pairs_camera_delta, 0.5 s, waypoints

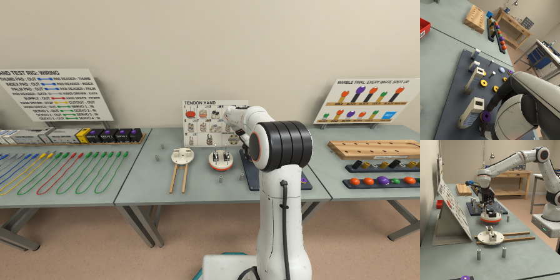R 242 104 830, 0 78 62, 93 23 -29, 14, tips 21 41 176, 22 91 178, 9 62 105, -14 57 94, -31 55 85. Base. Camera 620, 0 -78 -62

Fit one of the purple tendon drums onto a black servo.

position x=-1 y=+1 z=+1 rotation rx=+0.0 ry=-0.1 rz=+0.1 grip=-14 thumb thumb_x=+0 thumb_y=+6 thumb_z=-1 index index_x=+1 index_y=-8 index_z=-1 middle middle_x=+0 middle_y=+0 middle_z=+0 ring ring_x=+0 ring_y=+0 ring_z=+0 little little_x=+0 little_y=+0 little_z=-1 | base forward=+0 left=+0 turn_left=+0.0
